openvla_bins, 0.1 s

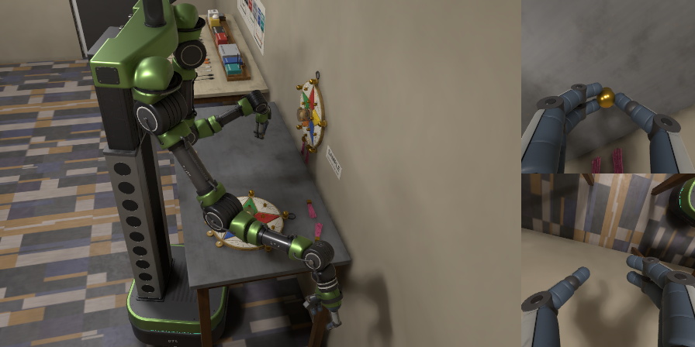R 197 450 1351, -4 77 64, -53 -56 64, 46, tips 0 -32 146, 12 31 146, -12 31 147. L 6 -190 2090, -4 76 65, 43 -57 70, 14, tips 0 15 145, 12 -16 146, -12 -16 146. Base. Camera 2110, 4 -77 -64

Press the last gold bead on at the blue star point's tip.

128 128 128 128 128 128 93 128 128 128 128 128 128 128 128 128 123 141 113 127 140 136 0 128 128 128 128 128 128 128 128 128 128 128 128
